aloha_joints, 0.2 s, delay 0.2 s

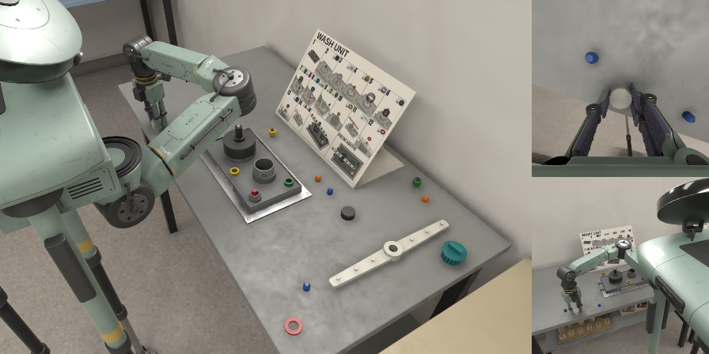R joints -12 104 -88 105 -76 88 95, 429 444 25, 1 0 -100, 37 -93 0, 32. Torso joints 617. Base. Camera 189 -690 824, 36 63 -69, 87 -50 0
[-0.209, 1.815, -1.537, 1.830, -1.331, 1.541, 1.661, 0.27, 0.617, 0.000, 0.000, 0.000]

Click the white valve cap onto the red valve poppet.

[-0.209, 1.832, -1.516, 1.821, -1.310, 1.558, 1.656, 0.20, 0.617, 0.000, 0.000, 0.000]
